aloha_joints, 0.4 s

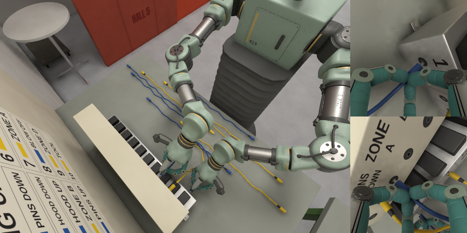R joints 80 -1 -82 63 66 -88 -87, 712 51 192, 64 0 -76, -76 0 -64, 3, tips 0 -7 129, 10 4 133, -10 4 133. L joints 77 30 -106 88 52 -65 -78, 662 160 57, 64 0 -77, 77 0 64, 3, tips 0 7 129, 10 -3 133, -10 -3 133. Torso joints 460. Base. Camera 760 177 839, -31 -36 -88, -71 70 -3
[1.342, 0.518, -1.845, 1.543, 0.909, -1.136, -1.363, 0.02, 0.000, 0.007, 0.129, 0.010, -0.003, 0.133, -0.010, -0.003, 0.133, 1.390, -0.013, -1.440, 1.094, 1.159, -1.544, -1.511, 0.02, 0.000, -0.007, 0.129, 0.010, 0.004, 0.133, -0.010, 0.004, 0.133, 0.460, 0.000, 0.000, 0.000]

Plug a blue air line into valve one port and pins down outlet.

[1.338, 0.496, -1.844, 1.491, 0.913, -1.106, -1.391, 0.00, 0.000, 0.007, 0.130, 0.002, -0.001, 0.128, -0.002, 0.000, 0.128, 1.390, -0.040, -1.437, 1.022, 1.147, -1.499, -1.559, 0.00, 0.000, -0.005, 0.129, 0.001, 0.001, 0.126, 0.000, 0.000, 0.126, 0.460, 0.000, 0.000, 0.000]
